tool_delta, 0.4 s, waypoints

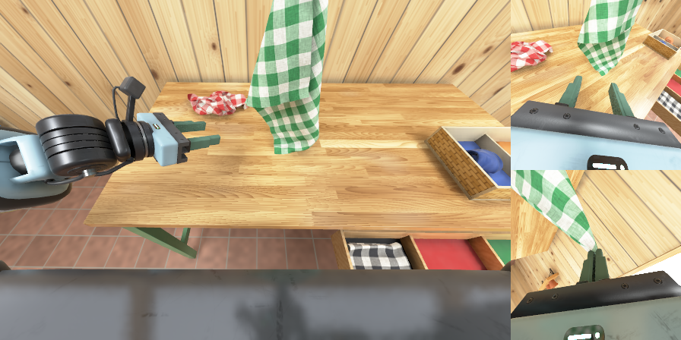R 76 -66 411, 27 48 83, -75 -44 49, 2. L -110 270 293, 68 43 60, 66 0 -75, 50. Base. Head 0 55. Camera 1251, 0 82 57, 100 0 0

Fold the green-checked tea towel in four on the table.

R504506497507498519498
